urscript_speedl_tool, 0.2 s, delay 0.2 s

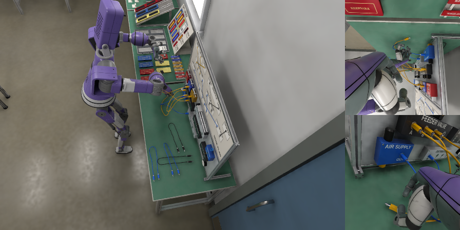R 93 1537 1144, 15 98 15, 77 -2 -64, 10, tips 18 29 106, 18 65 107, 6 44 74, -10 41 66. L 50 1343 1363, 65 -39 -65, 20 -74 64, 7, tips 18 -32 106, 18 -63 108, 6 -43 74, -10 -40 66. Base. Camera 1576, 7 85 52, 100 -8 0

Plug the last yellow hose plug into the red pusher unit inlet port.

speedl(in_tool([-0.004, 0.006, 0.029, 0.00, 0.00, 0.00]), a=5) # right
rq_move(229) # right
set_thumb([0.000, 0.000, 0.000]) # right
set_index([0.000, 0.000, 0.000]) # right
set_middle([0.000, 0.000, 0.000]) # right
set_ring([0.000, 0.000, 0.000]) # right
speedl(in_tool([0.000, 0.000, 0.000, 0.00, 0.00, 0.00]), a=5) # left
rq_move(237) # left
set_thumb([0.000, 0.000, 0.000]) # left
set_index([0.000, 0.000, 0.000]) # left
set_middle([0.000, 0.000, 0.000]) # left
set_ring([0.000, 0.000, 0.000]) # left
set_base([0.000, 0.000, 0.00])
